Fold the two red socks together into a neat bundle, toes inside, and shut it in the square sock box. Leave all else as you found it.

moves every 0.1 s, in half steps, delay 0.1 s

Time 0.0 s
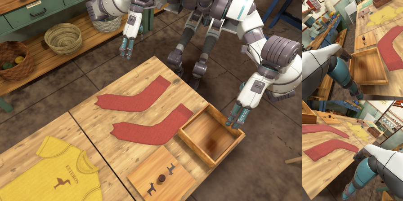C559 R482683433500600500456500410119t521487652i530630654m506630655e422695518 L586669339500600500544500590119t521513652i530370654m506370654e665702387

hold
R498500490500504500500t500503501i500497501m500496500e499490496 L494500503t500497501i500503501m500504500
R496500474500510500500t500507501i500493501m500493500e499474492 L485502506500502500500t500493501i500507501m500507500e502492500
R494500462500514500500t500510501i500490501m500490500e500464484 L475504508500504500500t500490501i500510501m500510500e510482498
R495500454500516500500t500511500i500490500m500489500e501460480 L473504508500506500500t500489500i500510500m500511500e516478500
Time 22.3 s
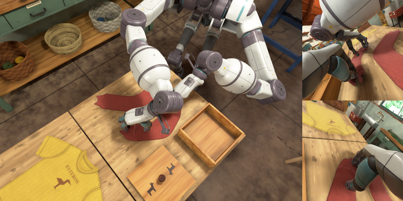C559 R488709334498600500400498507067t521514653i530601655m506602655e481657441 L531701359478594474560534573000t520455654i528438655m507439654e661714389

Rm499500500
Rt500501501i500499500m499499500
R502508498t500505500i500496500m500495500
R504510497i500495500
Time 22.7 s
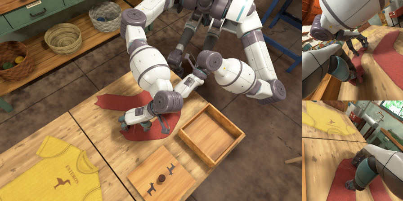C559 R488709334498600500400498507066t521515653i530601655m505601655e481657441 L531701360478594474560534573000t520455654i528438655m507439654e661714389

R506510499i500495500m500495500
R506510499t501504500i500495500m500495500
R506510499t500504500i500495500m500495500
R506510499t500504500i500495500m500495500
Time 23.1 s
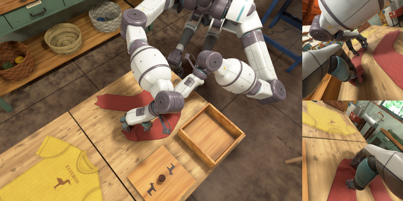C559 R489709334498600500400498507055t521519653i530595655m506595655e482657441 L531701360478594474560534573000t520455654i528438655m507439654e661714389

R506510499t500504500i500494500m500495500
R506510499t500504500i500494500m500495500
R506510499t500504500i500494500m500495500
R508510499t500504500i500494500m500495500
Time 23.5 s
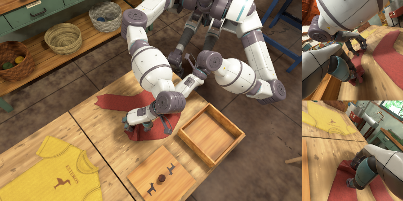C559 R490709334498600500400498508044t521523653i530588655m506588655e482657441 L531701360478594474560534573000t520455654i528438655m507439654e661714389

R508510499t500504500i500494500m500495500
R506510499t500504501i500494500m500495500
R506510499i500494500m500495500
R508510499t500504500i500494500m500495500
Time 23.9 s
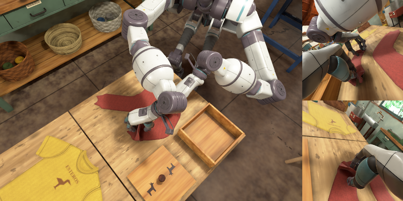C559 R492709334498600500400498508033t521528653i530581655m506582655e483657440 L531701360478594474560534573000t520455654i528438655m507439654e661714389

R508510499t500505500i500494500m500495500
R506510499t500505500i500494500m500495500
R506510499t500504500i500494500m500495500
R506510499t500505500i500493500m500495500
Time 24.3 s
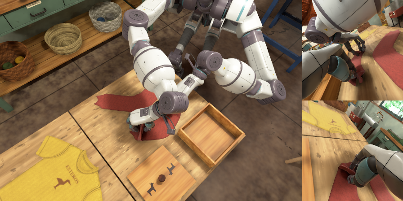C559 R493709334497600500400498508021t521534653i530573655m506576655e484657440 L531701359478594474560534573000t520455654i528438655m507439654e661714389

Rt500505500i500493499m500495500
Rt500504500i500493499m500495500
Rt500505500i500493499m500495500
Rt500505500m500495500
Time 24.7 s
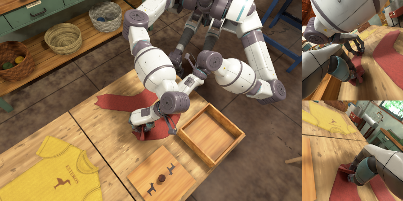C559 R494709334497600500400497507010t522538653i530565655m506570655e484657440 L531701359478594474560534573000t520455654i528438655m507439654e661714389

Rt500506500i500496500m500495500
R500510498t500501500m500494500
Rm500494500
Rt501510498i500494498m500497499
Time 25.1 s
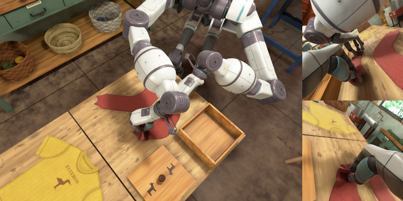C559 R494709333497600500400497508003t521540654i530563655m506564655e484657440 L531701360478594474560534573000t520455654i528438655m507439654e661714388

R500510500t502521494i499488495m501495496
Rt503531490i499482492m501493495
Rt503530489i499481491m501492495
hold
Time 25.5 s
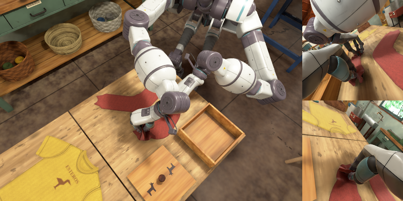C559 R494709333497600500400497507000t520543653i527562655m506562654e484657440 L531701359478594474560534573000t520455654i528438655m507439654e661714389

hold
hold
hold
hold
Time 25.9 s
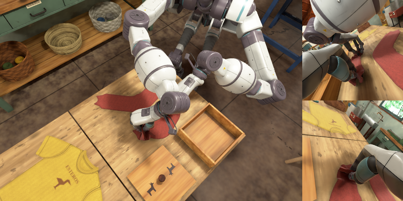C559 R494709333497600500400497507000t520543653i526563655m506562654e484657440 L531701359478594474560534573000t520455654i528438655m507439654e661714389

hold
hold
hold
hold
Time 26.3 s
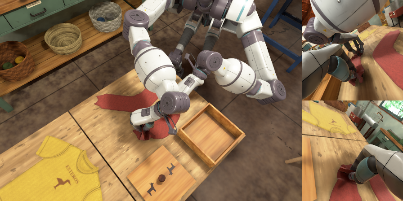C559 R494709333497600500400497508000t520543653i526563655m506562654e484657440 L531701359478594474560534573000t520455654i528438655m507439654e661714389

hold
hold
hold
hold
hold
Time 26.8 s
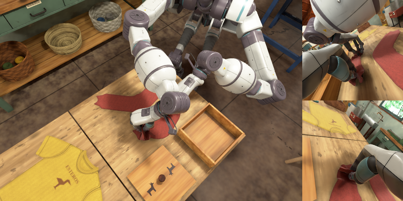C559 R494709333497600500400497508000t520543653i526563655m506562654e484657440 L531701359478594474560534573000t520455654i528438655m507439654e661714389

hold
hold
hold
hold
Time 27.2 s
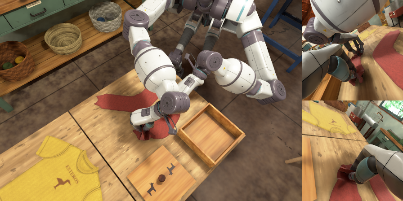C559 R494709333497600500400497508000t520543653i526563655m506562654e484657440 L531701359478594474560534573000t520455654i528438655m507439654e661714389

hold
hold
hold
hold
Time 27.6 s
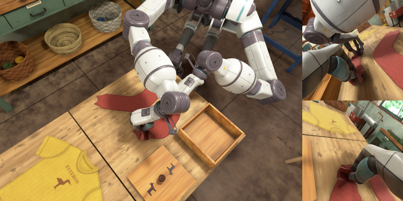C559 R494709333497600500400497508000t520543653i526563655m506562654e484657440 L531701359478594474560534573000t520455654i528438655m507439654e661714389

hold
hold
hold
hold
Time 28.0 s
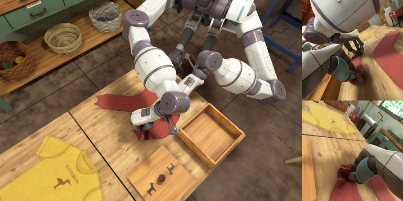C559 R494709333497600500400497508000t520543653i526563655m506562654e484657440 L531701359478594474560534573000t520455654i528438655m507439654e661714389

hold
hold
hold
hold
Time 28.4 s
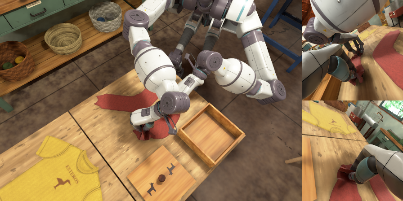C559 R494709333497600500400497507000t520543653i526563655m506562654e484657440 L531701359478594474560534573000t520455654i528438655m507439654e661714389

hold
hold
hold
R498506500 L500500498
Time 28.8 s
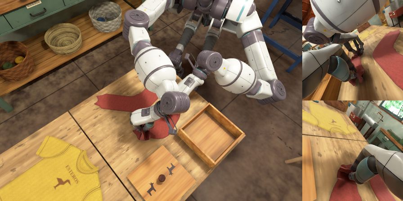C559 R494709333497600500400497508000t520543653i526563655m506562654e484657440 L531701359478594474560534573000t520455654i528438655m507439654e661714389

R498498500 L500494500
R498488500 L500488500
R500478500 L498482502
R500472500 L499480504
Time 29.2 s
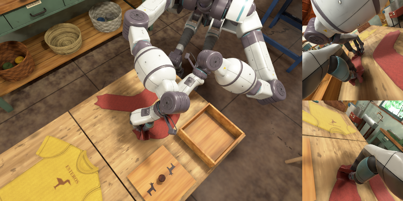C559 R493708334497600500400497508000t520543653i526563655m506562654e484656440 L531699359478594474560534573000t520455654i528438655m507439654e660713388

R498470502502498500500 L497480507
R497468505 L495480507e491484493
R493466509e495472509 L492478511
R490466514e494456513 L488476514
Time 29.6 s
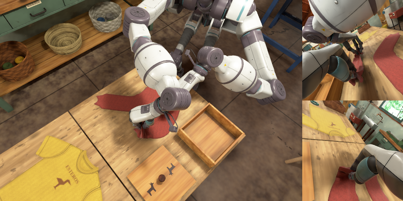C559 R493701334497600501400497507000t520543653i526563655m506562654e484651441 L530695361478594474560534573000t520455654i528438655m507439654e658710387

R485464520 L487478518
R482466527 L487482520
R480472527 L485486519
R478478530 L485490519
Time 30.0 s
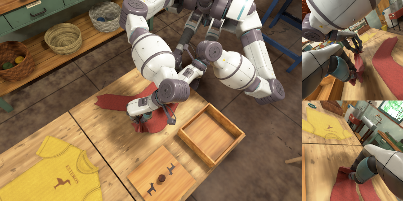C559 R490693339497600501400497507000t520543653i526563655m506562654e479645446 L528690365478594474560534573000t520455654i528438655m507439654e653708385

R480482529500502500500 L485492520502498500500
R480486527 L483492521
R480490527 L483494521502498498500
R480492527e475480524 L485496520
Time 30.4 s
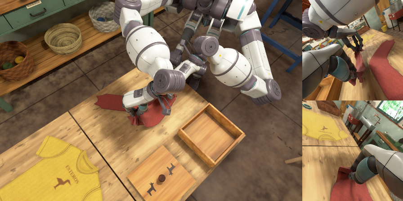C559 R485690345497600500400497507000t520543653i526563655m506562654e472642451 L524688369479594474559533574000t520455654i528438655m507439654e647707384

R478494526e481470523 L487496518502500498500
R480494525e481474523 L487496518502500498500
R483500523e477492522 L486500516
R487498518 L488498512502498498500
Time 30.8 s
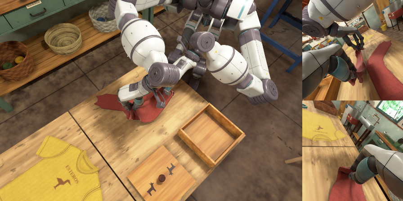C559 R481689351497600500400497507000t520543653i526563655m506562654e468638456 L521688373480595475559532574000t520455654i528438655m507439654e642706383

R492498511 L495500507
hold
R502500500
L500500500
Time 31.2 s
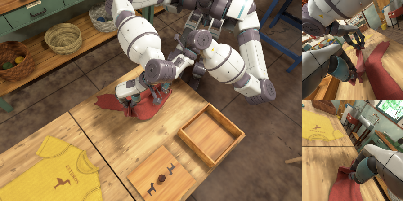C559 R479688353497600500400497507000t520543653i526563655m506562654e466638457 L520688375481595476559531575000t520455654i528438655m507439654e641705383

hold
hold
hold
L498500500
